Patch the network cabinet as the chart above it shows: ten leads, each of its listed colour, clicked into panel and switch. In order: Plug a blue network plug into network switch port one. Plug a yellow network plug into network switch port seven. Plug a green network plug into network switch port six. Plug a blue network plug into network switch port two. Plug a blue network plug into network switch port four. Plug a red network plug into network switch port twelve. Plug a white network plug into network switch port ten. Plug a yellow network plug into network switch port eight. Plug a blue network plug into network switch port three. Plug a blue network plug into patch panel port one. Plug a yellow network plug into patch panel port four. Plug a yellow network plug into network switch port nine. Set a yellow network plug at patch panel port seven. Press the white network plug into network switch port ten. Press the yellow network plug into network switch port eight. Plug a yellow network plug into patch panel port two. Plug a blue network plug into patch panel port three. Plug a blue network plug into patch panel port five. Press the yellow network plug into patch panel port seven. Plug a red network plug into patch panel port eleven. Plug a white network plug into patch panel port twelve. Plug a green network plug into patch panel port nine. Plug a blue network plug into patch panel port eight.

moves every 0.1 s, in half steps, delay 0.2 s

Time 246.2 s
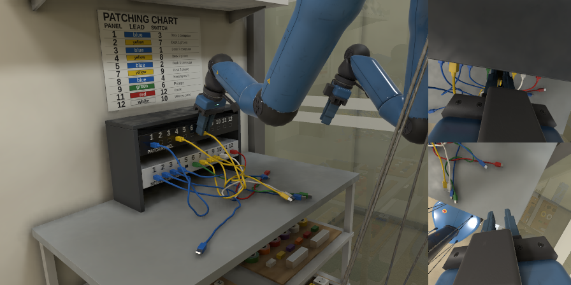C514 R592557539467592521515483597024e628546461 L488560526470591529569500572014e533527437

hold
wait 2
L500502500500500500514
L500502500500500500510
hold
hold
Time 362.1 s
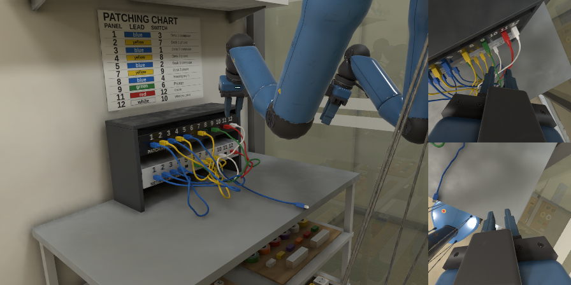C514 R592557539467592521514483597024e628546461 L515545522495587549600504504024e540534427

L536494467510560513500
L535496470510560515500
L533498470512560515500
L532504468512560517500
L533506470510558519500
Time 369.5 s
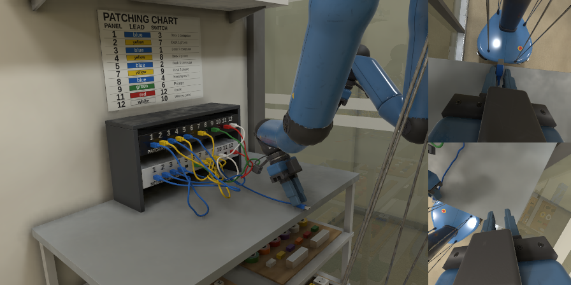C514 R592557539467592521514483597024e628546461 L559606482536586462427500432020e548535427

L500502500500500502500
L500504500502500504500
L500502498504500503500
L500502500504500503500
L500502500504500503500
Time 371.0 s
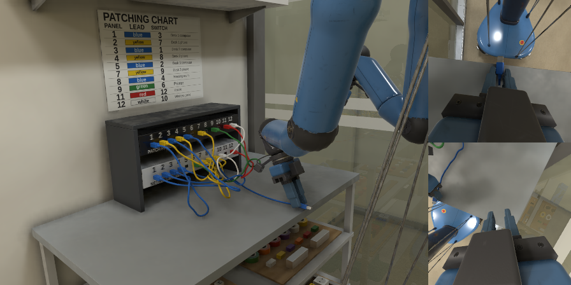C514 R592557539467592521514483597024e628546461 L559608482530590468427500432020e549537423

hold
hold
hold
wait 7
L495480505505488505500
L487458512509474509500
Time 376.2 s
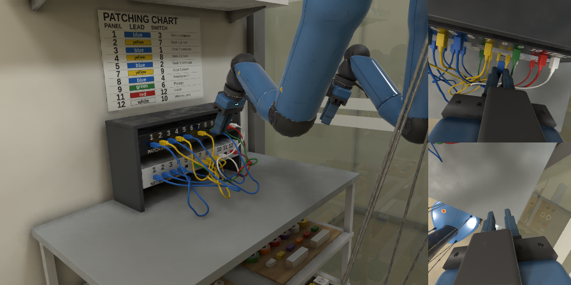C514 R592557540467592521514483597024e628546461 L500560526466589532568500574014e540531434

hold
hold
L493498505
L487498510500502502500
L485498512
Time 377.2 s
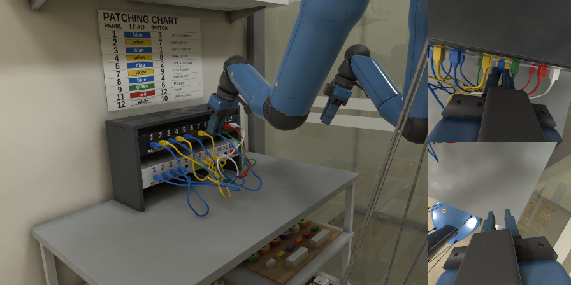C514 R593557539466592521514483597024e628546461 L496560529467589532569500573014e538528437

L484500514
hold
L491502509
L496500502
L498500502
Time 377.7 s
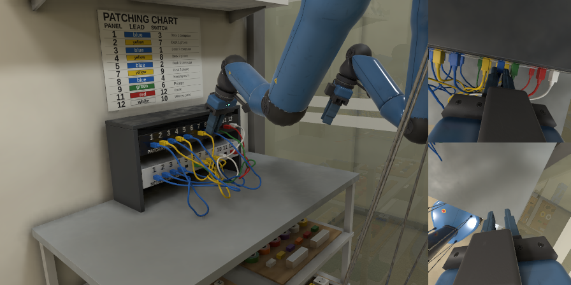C514 R593557539466592521514482597024e628546461 L496560530467589531569500573014e537527438

hold
hold
L496500502500500502514
L496500502500500502510
hold
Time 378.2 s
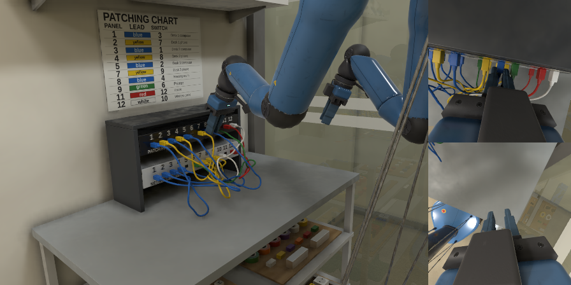C514 R592557539466592521514483597024e628546461 L496560530466589532569500573014e538528438

hold
hold
hold
L504496498
L513478490
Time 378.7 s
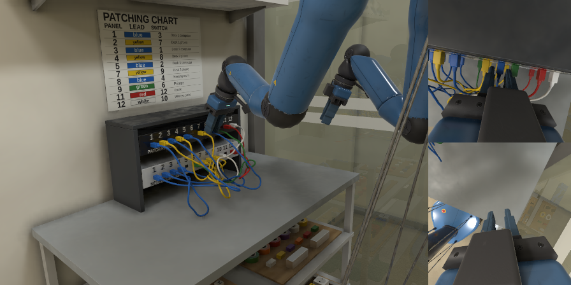C514 R592557540467592521514483597024e628546461 L495560530466588532569500573024e538528437

L524458481502500502500
L545448458507500507500
L565448438512500513500
L578452426516500518500
L581456422519500520500
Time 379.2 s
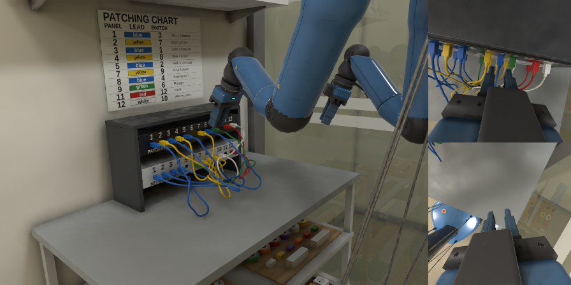C514 R592557540467592521514483597024e628546461 L503551524462586536569500573024e544534429

L579462422518500518500
L572468429516498516500
L554478447510498513500
L536490465505500507500
L518498484
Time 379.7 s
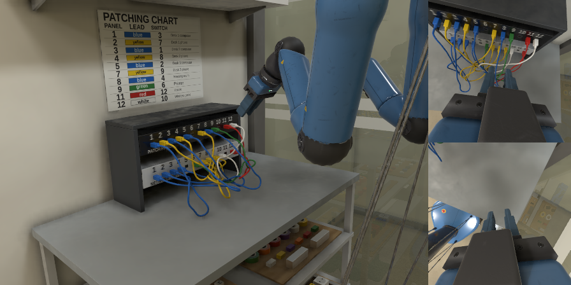C514 R592557539466592521514483597024e628546461 L524540503449571548569500573024e554543408

L505500495
hold
hold
hold
hold
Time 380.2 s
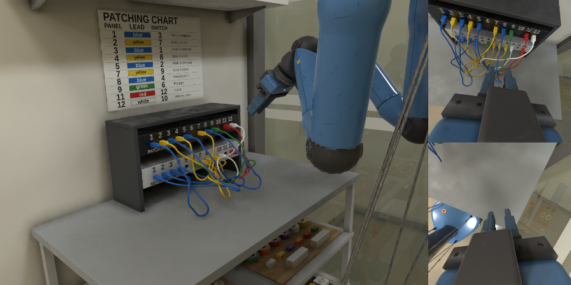C514 R592557539467592521514483597024e628546461 L527539500448570549569500573024e555544405

hold
hold
hold
hold
hold
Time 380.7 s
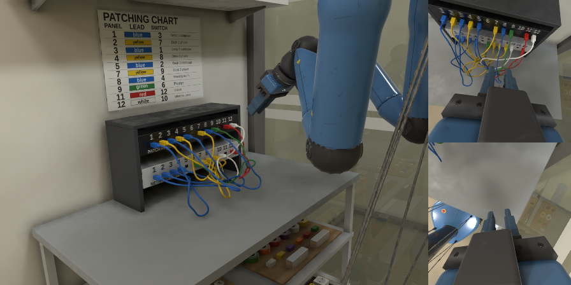C514 R592557539467592521514483597024e628546461 L527539500448570549569500573024e555544405

hold
hold
hold
hold
hold
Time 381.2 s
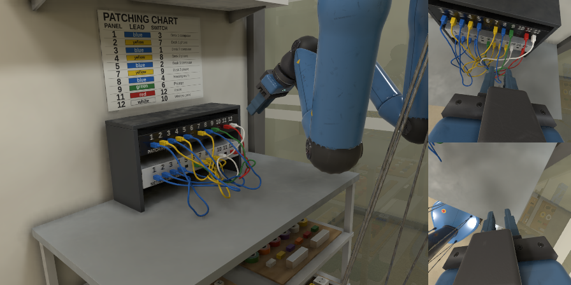C514 R592557539467592521514483597024e628546461 L527539500448570549569500573024e555544405

done
